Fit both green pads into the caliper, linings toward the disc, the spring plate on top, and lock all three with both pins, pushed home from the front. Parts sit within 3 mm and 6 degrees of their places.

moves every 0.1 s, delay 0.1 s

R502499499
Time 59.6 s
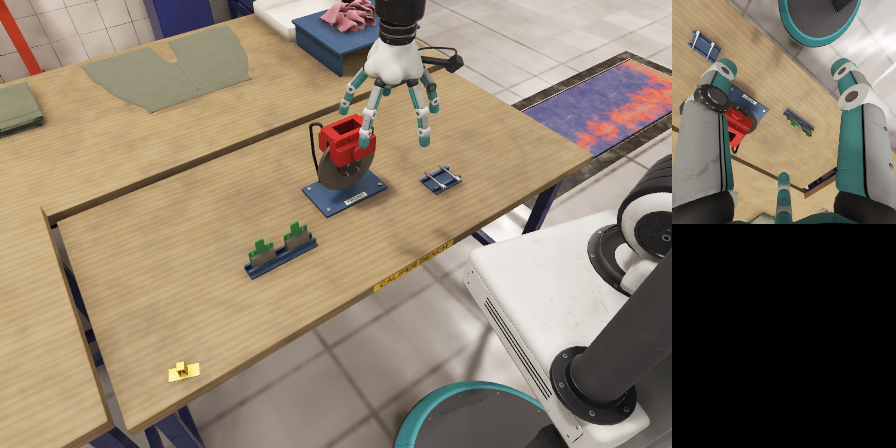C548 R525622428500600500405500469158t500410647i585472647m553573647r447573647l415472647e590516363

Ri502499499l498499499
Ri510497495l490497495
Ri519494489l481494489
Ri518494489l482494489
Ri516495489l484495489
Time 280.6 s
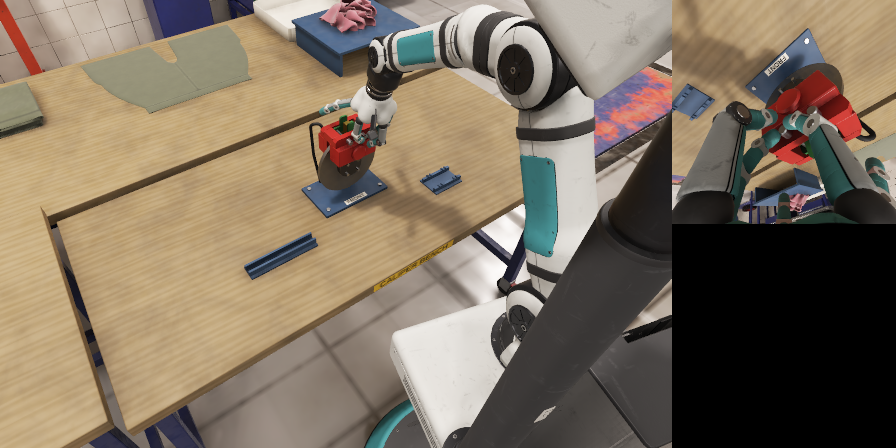C548 R517669478484595526452470582157t500474646i513494648m569594630r431595630l487498647e564568376

Ri501503498l499496500
R502499498i504505499l499494499
Ri506506499l498494499
R502499499i502502500l499499500
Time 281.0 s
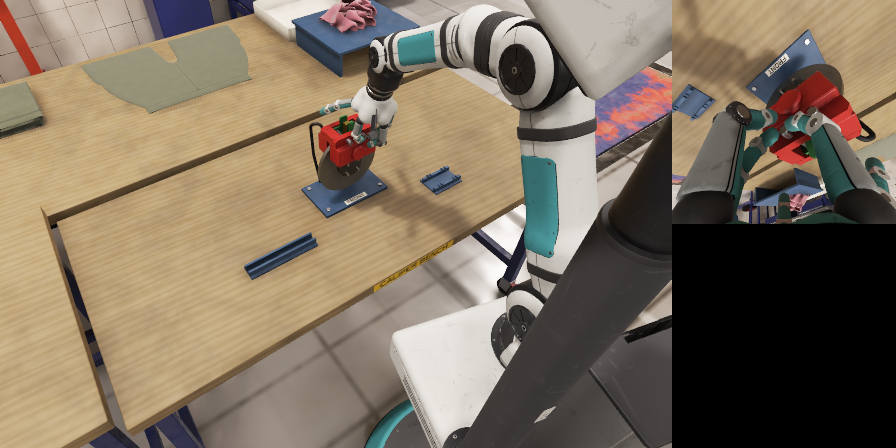C548 R517669477484595526452470582157t500474646i515497647m569594630r431595630l487493646e564568375

Ri498498500l500502501
Rl500503501
Ri497498500
hold
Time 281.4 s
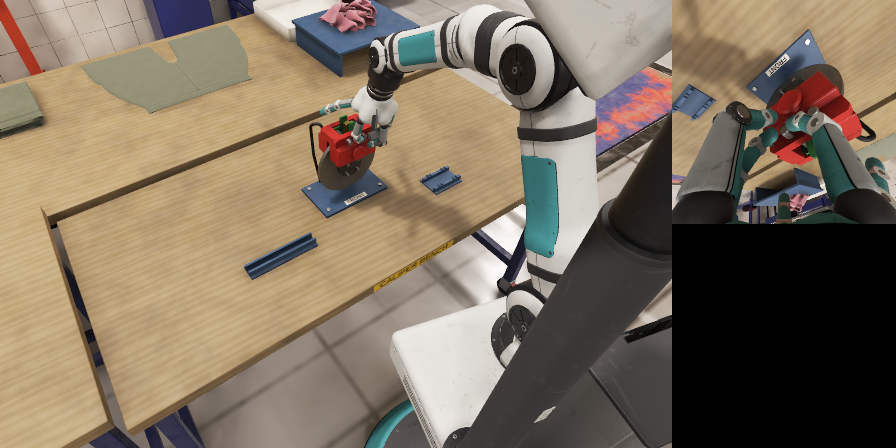C548 R517669477484595526452470582157t500474646i514496647m569594630r431595630l486495647e564568375

hold
R503499497
R504498495
R506497493
R506495492
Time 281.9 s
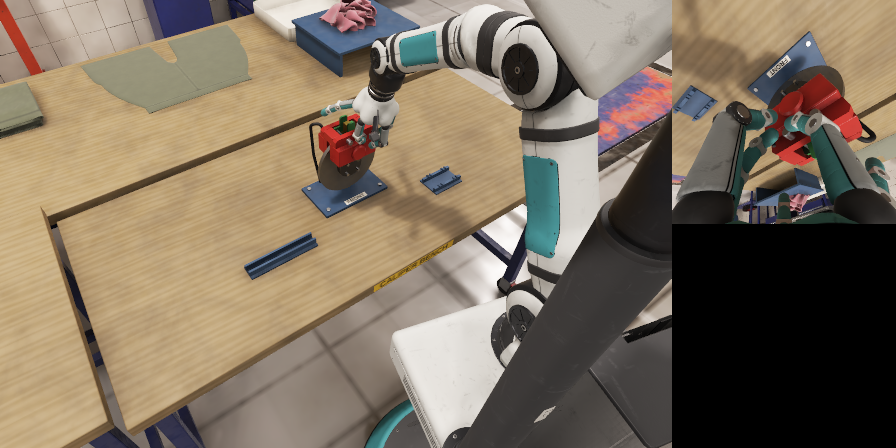C548 R518669476484595526452470582157t500474646i514496647m569594630r431595630l486495647e565568375

R506494492
R505492493
R504493495
R503495497
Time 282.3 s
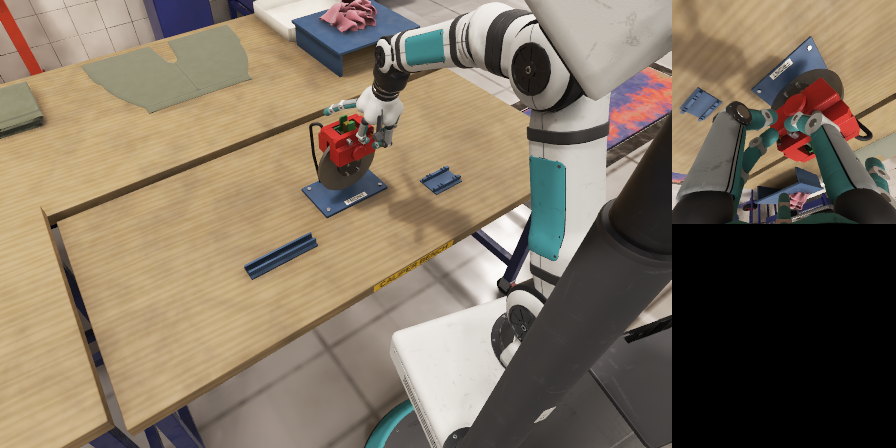C548 R520666473484595526452470582157t500474646i513496647m569594630r431595630l486495647e566566371

hold
hold
hold
R503495497t500468501i555482506m471460518r529460518l446483506
R504490494499500500500t500466502i598468484m472461518r528461518l403469484
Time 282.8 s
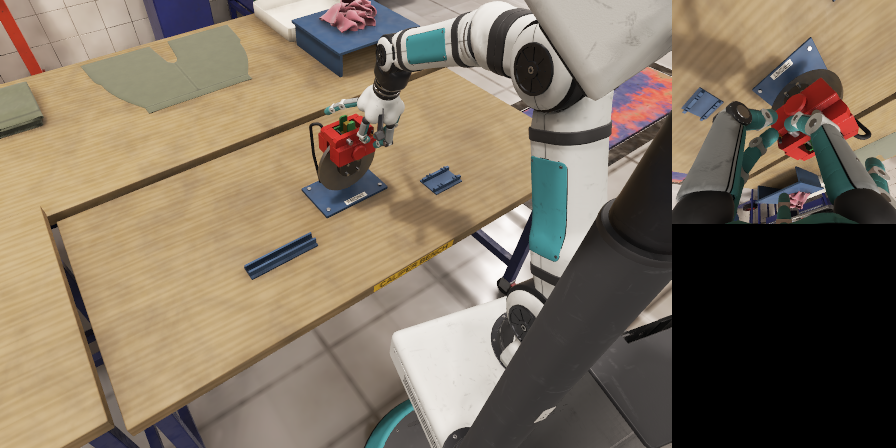C548 R520666473484595526452470582157t500474646i513496647m569594630r431595630l486495647e567566370

R505486493498500499500t500466500i588471479m480472511r520472511l413472479
R505484493497499499500t500478498i545485480m494492501r506492501l454485480
R505483493497499499500t500483499i513495490m501502500r499502500l486496490
R505482493498499498500t500487499i506498494m504506499r496506499l492498493
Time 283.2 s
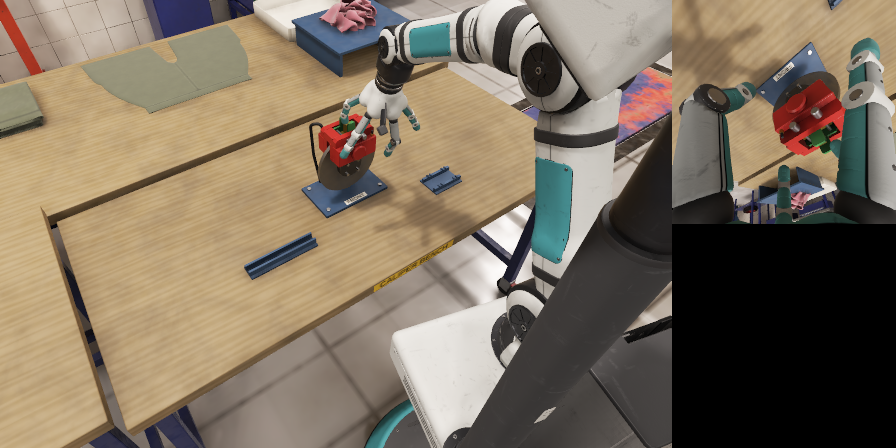C548 R521661470485596523451473583125t500434648i606466636m543559647r457559647l395466636e568564368

R504481493498499498500t500490500i506498494m506508500r494508500l494498495
R503481494497499499500t500489500m507509500r493509500
R504481495497500499500t500491500m506508500r493509500
R504481495498500498500m504505500
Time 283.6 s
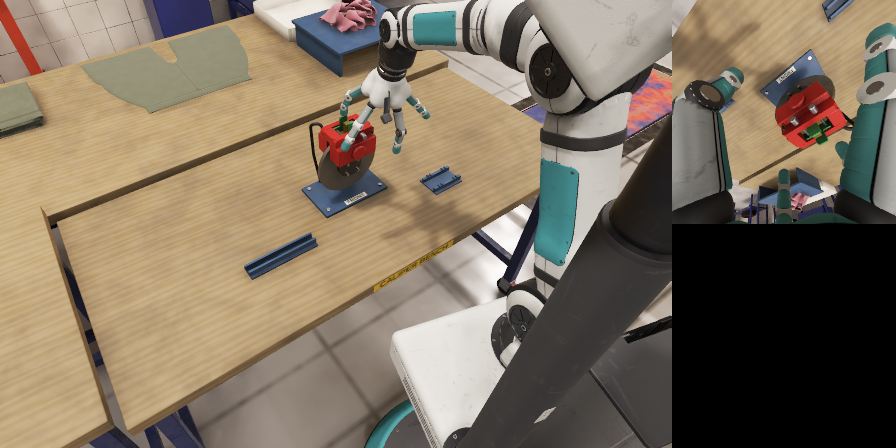C548 R523653467487597519450477583150t500417647i612464630m549567647r451568647l387463629e569563365

R504482495498499498500t500496500
R503482495497499499500
R503481495497500499500
R504481496498500499500
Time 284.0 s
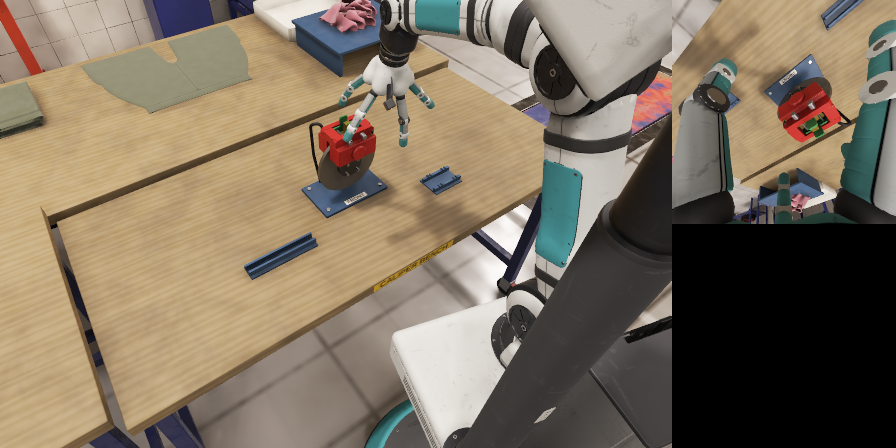C548 R524646465489598516448481584158t500410647i613463629m553573647r447573647l387463629e569563364

R503481496498499498500
R503481496498499498500
R502485497498500499500
R501490498
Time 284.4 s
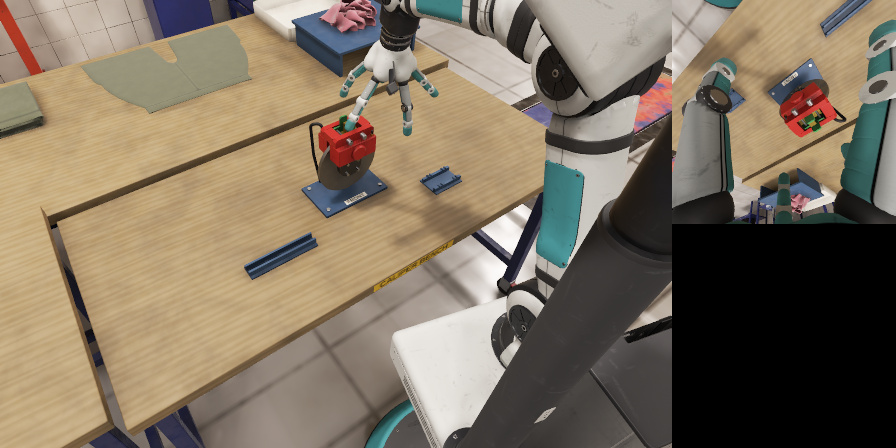C548 R525638464492599513447485584158t500410647i613463629m553572647r447573647l387463629e570562363

R501495499499500500500
hold
hold
hold
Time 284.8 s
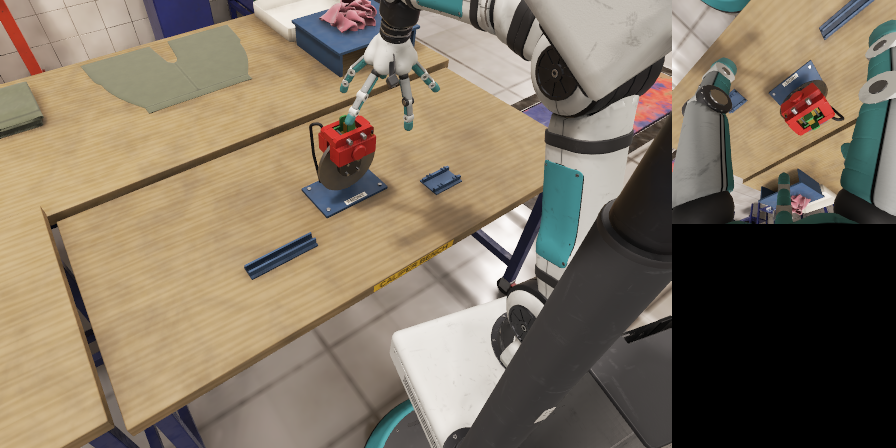C548 R525636464492599511447486584158t500410647i613463629m553572647r447573647l387463629e570562363

hold
hold
hold
hold
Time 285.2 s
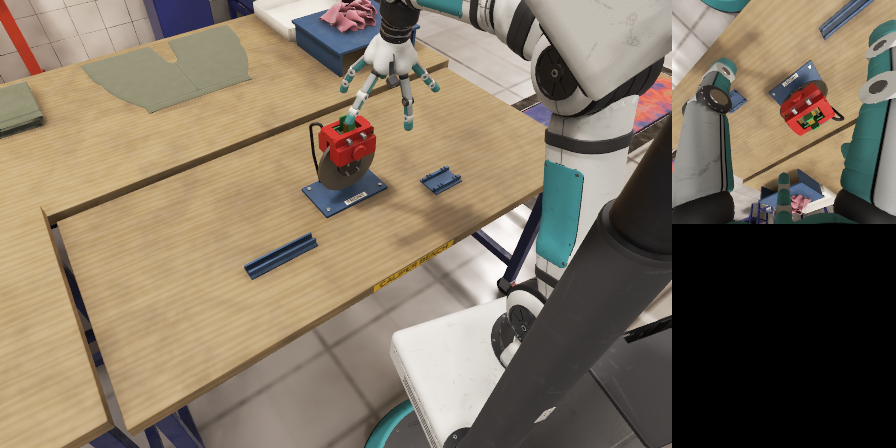C548 R525636464492599511447486584158t500410647i613463629m553572647r447573647l387463629e570562363

hold
hold
hold
hold
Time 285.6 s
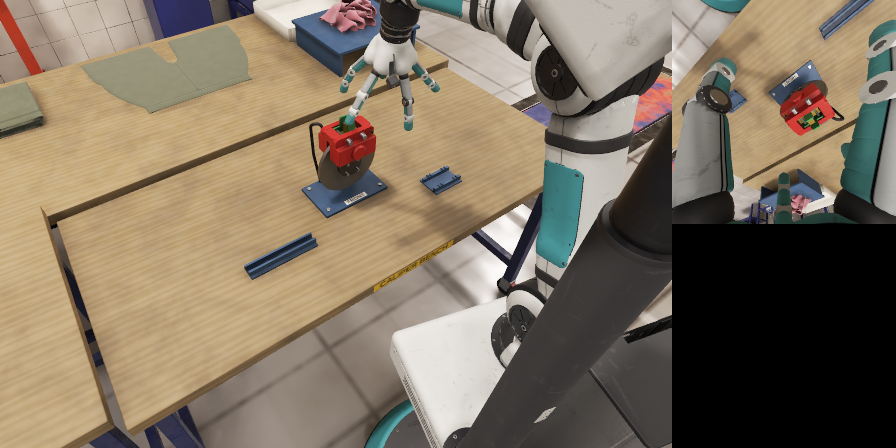C548 R525636464492599511447486584158t500410647i613463629m553572647r447573647l387463629e570562363

done
